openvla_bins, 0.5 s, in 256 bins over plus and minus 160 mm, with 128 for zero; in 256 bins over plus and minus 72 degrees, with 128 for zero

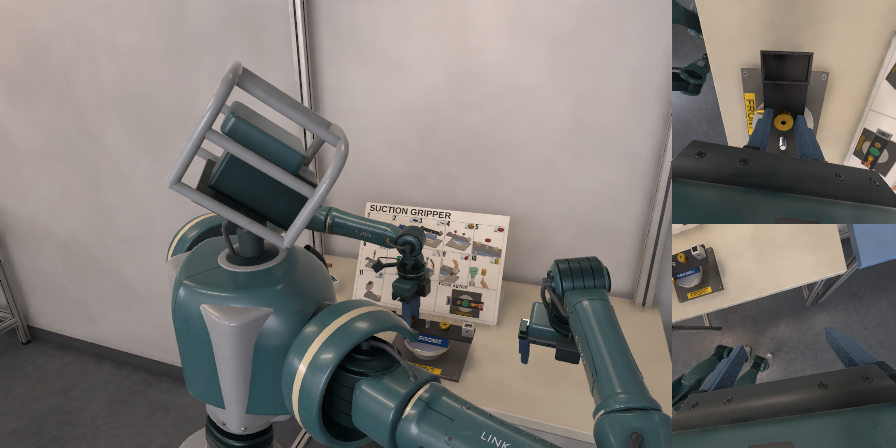R 363 221 808, 23 70 68, 90 12 -42, 110. L 187 232 1273, 6 92 39, 57 -35 75, 31. Base. Camera 1644, -6 -92 -39

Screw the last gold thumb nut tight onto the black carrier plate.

128 128 128 128 128 128 255 128 128 128 128 128 128 1 128 128 128
